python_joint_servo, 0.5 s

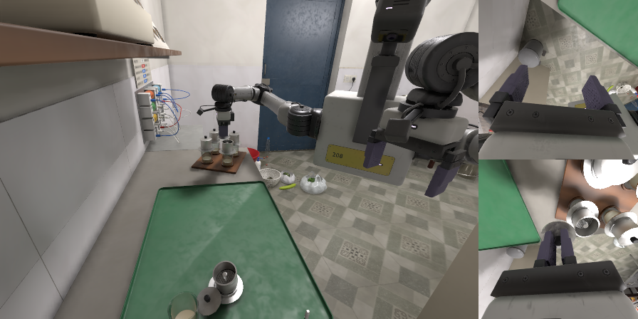R joints 82 133 -70 133 -76 96 -130, 132 -550 1009, 0 0 -100, -75 -66 0, 12. L joints 110 25 -80 95 111 -106 44, 475 71 1153, 0 0 -100, -52 -86 0, 94. Torso joints 237. Base. Camera 908 2 1329, -78 -46 -43, -52 85 2
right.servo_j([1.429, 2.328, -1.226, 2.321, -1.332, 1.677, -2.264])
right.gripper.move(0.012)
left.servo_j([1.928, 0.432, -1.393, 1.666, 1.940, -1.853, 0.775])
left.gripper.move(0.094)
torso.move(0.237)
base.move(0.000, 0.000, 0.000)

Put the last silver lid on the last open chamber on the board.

right.servo_j([1.488, 2.501, -1.316, 2.300, -1.384, 1.681, -2.467])
right.gripper.move(0.007)
